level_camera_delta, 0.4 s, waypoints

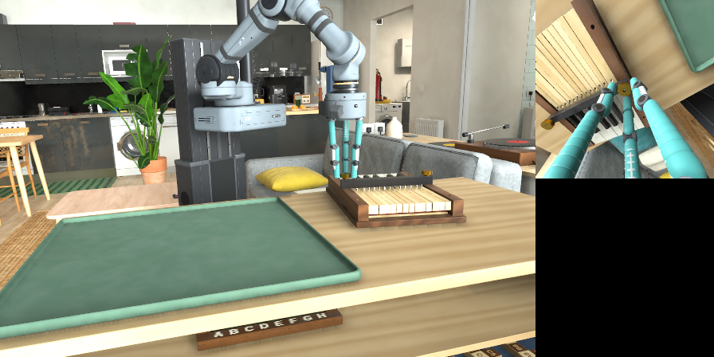R 192 207 1004, 0 100 1, -95 0 -31, 33. Base. Camera 303, -1 21 98, 100 4 0

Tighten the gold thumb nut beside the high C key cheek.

R500500500500490500500 B500500500
